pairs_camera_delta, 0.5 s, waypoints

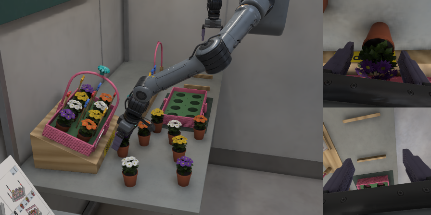R 302 -413 2145, -3 90 44, 98 11 -17, 93. L -167 140 1467, -38 75 53, -39 39 -83, 86. Base. Camera 834, 3 -90 -43

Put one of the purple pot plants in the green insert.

R: position x=+0 y=+0 z=+0 | L: position x=+0 y=-1 z=-1 rotation rx=-0.1 ry=-0.1 rz=+0.0 grip=-21 | base forward=+0 left=+0 turn_left=+0.0
